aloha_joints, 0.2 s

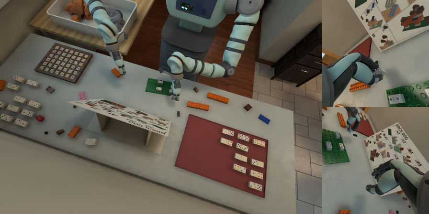R joints 56 84 -62 119 84 -44 27, 466 -252 883, 0 0 -100, 77 64 0, 29, tips 13 19 104, 18 60 105, 4 60 105. L joints 45 16 -51 102 59 -145 147, 468 51 807, 1 0 -100, -85 -53 -1, 11, tips 13 -28 104, 18 -51 105, 3 -52 105. Torso joints 228. Base. Camera 888 76 1597, -38 -8 -92, -35 94 6
[0.794, 0.276, -0.889, 1.784, 1.022, -2.530, 2.557, 0.13, 0.013, -0.028, 0.104, 0.018, -0.051, 0.105, 0.003, -0.052, 0.105, 0.978, 1.466, -1.088, 2.079, 1.466, -0.771, 0.467, 0.35, 0.013, 0.019, 0.104, 0.018, 0.060, 0.105, 0.004, 0.060, 0.105, 0.228, 0.000, 0.000, 0.000]

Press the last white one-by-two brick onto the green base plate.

[0.737, 0.289, -0.964, 1.933, 1.015, -2.578, 2.536, 0.00, 0.015, -0.044, 0.099, 0.017, -0.040, 0.102, 0.003, -0.046, 0.103, 0.978, 1.466, -1.087, 2.079, 1.465, -0.772, 0.468, 0.36, 0.013, 0.018, 0.104, 0.018, 0.060, 0.105, 0.004, 0.060, 0.105, 0.228, 0.000, 0.000, 0.000]
